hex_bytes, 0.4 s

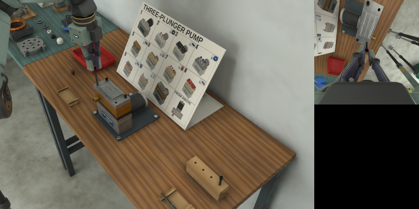R -206 602 819, 0 100 0, -52 0 -85, 9. Base. Camera 826, -1 69 72, 100 1 0

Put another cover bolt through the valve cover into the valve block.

7FF801883800800800F27800800800
